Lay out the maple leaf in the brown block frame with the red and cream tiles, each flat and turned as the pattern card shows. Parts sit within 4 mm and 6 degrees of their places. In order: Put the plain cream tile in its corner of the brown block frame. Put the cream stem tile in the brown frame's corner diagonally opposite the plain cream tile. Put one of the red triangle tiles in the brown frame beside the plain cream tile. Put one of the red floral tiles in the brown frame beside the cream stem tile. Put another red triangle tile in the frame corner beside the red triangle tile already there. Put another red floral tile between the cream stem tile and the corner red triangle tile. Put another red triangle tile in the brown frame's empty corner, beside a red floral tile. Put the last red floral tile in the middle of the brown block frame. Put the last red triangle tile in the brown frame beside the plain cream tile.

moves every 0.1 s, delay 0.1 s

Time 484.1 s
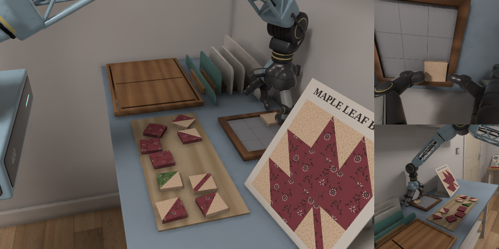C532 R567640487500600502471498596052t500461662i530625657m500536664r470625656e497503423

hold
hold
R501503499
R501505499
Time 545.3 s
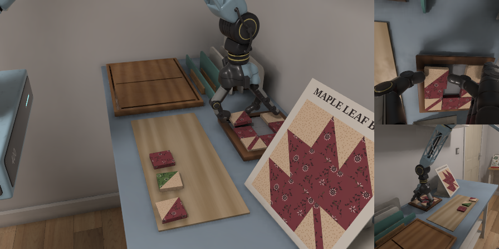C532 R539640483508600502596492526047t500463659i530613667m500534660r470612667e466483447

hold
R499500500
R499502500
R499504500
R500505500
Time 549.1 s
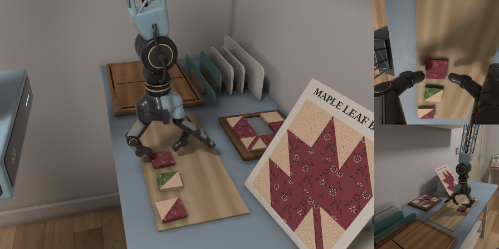C532 R484641436502600500595498531052t500461661i530622660m500537664r470625657e456459424

R500502500
hold
hold
hold
R500502500
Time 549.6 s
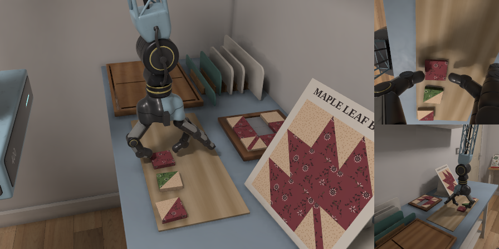C532 R484641436502600500595498531052t500461661i530622660m500537664r470625657e457460423

R500506500
R500509499
R501510499
R501508499
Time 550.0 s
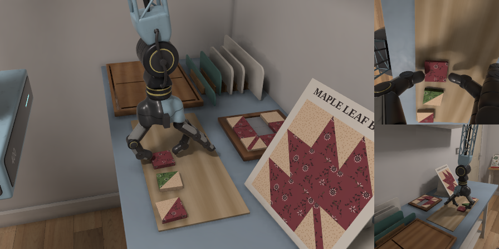C532 R484644436502600500595498531052t500461661i530622660m500537664r470625657e460462424

R500505501
hold
hold
Rt500501497i500503497m500498497
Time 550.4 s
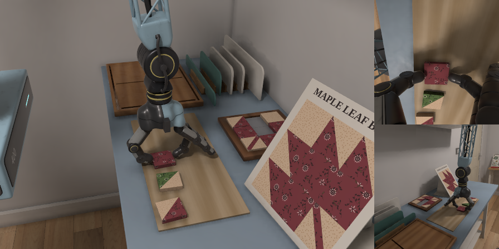C532 R484646436502600500595498531052t500461661i530622660m500537663r470625657e461463425

Rt500505497m500495497
hold
Rm500501500
R500500500t500499502i500503497m500498500r500498502
Ri500500499m500497499r500494505
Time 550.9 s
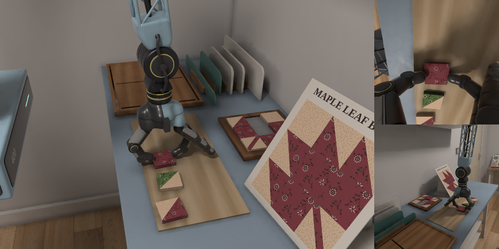C532 R484646436502600501595498531047t500464658i530621661m500535661r470625657e461463425

Rt500500501i500499501r500493506
R499499500i500499501m500497498r500492506
Rt500501499r500493506
Rt500502499i500499500r500494505
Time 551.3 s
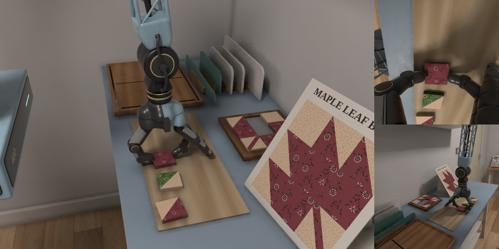C532 R484645436501600501595498531047t500463660i530618663m500533660r470616664e460463425

Rt500503497i500499501r500495503
R500499500i500499501r500500499
R500498500t500502498i500497502r500500499
R500496500i500499500r500499500
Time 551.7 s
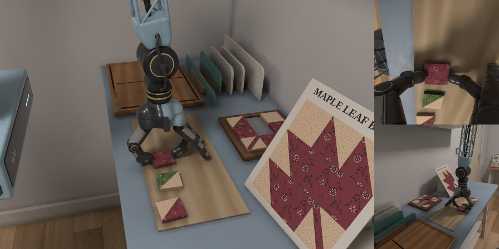C532 R484645436502600501595498531048t500463658i530617664m500534660r470612667e460463425

R501494500
R501490500i500497502r500499501
R501489499
R500490500
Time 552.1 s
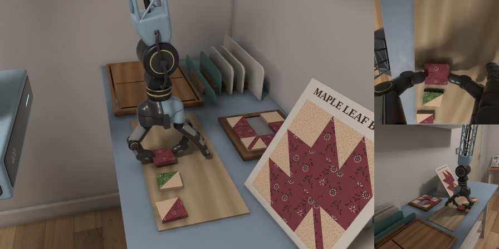C532 R484642436502600501595498531048t500463658i530614666m500534660r470611667e457460424

R500492500
R500495501
hold
hold
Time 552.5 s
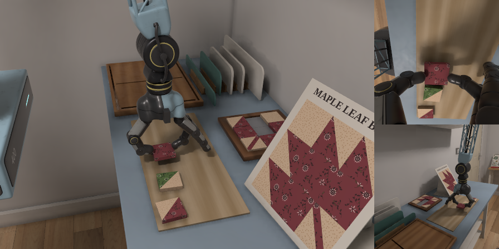C532 R484639436502600501595498531048t500463658i530611667m500534660r470610668e455458423

hold
R508496503500506499500
R518493508500514499500
R535491518500524498500
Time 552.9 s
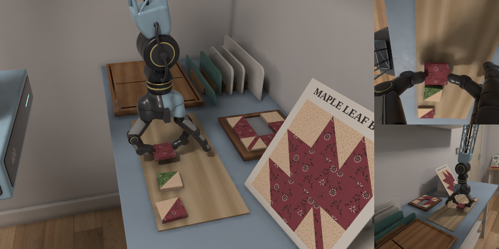C532 R486638437502600501597498525048t500463658i530611667m500534660r470610668e454458424

R549493525500533498500
R559496530500538498500
R563499531500539498500
R565501530499539498500
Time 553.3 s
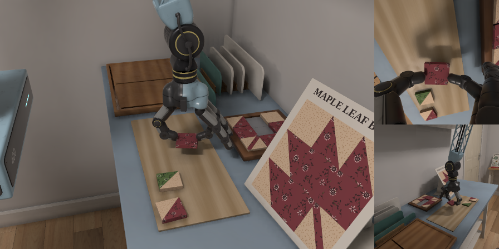C532 R506636448504600499598496478048t500463658i530611667m500534660r470610668e452466438

R565501530499539498500
R566500530499539498500
R566499530499539497500
R565501529499539497500
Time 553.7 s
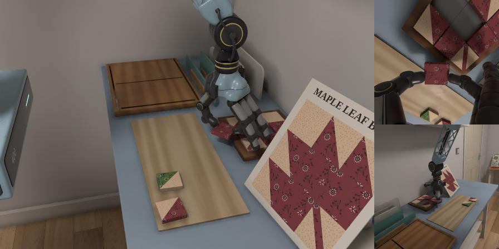C532 R533636460503600495570494429048t500463658i530611667m500534660r470610668e455483455

R559503528499537498500
R544505520499529499500e514545522
R527506512500519499500
R512506505500509498500
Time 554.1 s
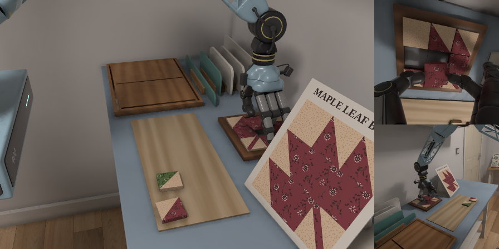C532 R555637470501600491530491405048t500463658i530611667m500534660r470610668e461501465

R505506500
R501505498
R500503499
R500501499501500500500
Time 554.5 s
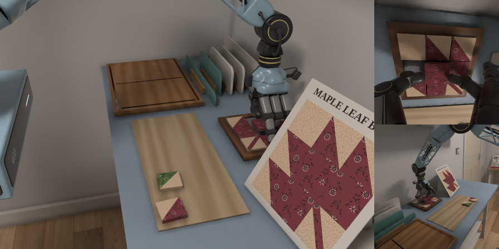C532 R557640471502600491525491404048t500463658i530611667m500534660r470610668e462503465

hold
hold
hold
R500500500
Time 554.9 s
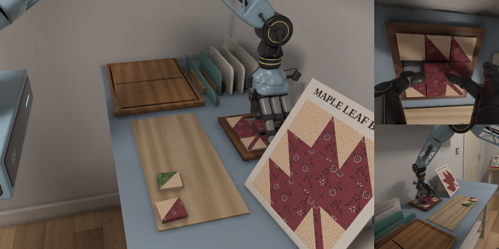C532 R557640471502600492525491404048t500463658i530611667m500534660r470610668e462503465

R501502499
R501504499
R501505500
R501505500
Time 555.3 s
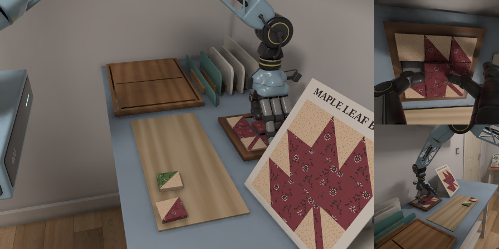C532 R557641471502600492525491404048t500463658i530611667m500534660r470610668e463504465

R501505500
R500505499
R500505499
R499504498
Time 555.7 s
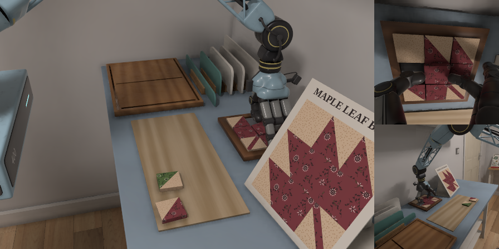C532 R557643471502600492525492404048t500464658i530611667m500535660r470610668e464505465

hold
hold
hold
hold
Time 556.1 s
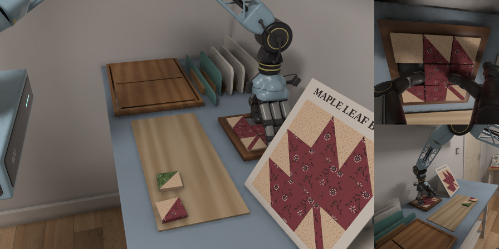C532 R557644470502600492525492404048t500463658i530611667m500534660r470610668e464505465

R499499499
R499498499
R499499500
hold
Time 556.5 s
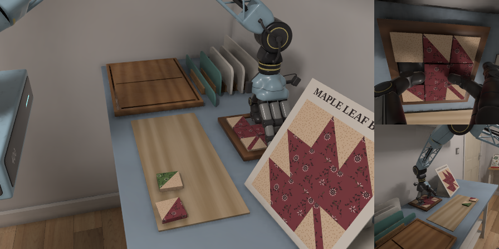C532 R557643470502600492525491404048t500463658i530611667m500534660r470610668e463505465

hold
hold
R500499500i500499500m500497500
R500498500t500501500i500499500m500499500
R500496500t500500501i500501500m500501500
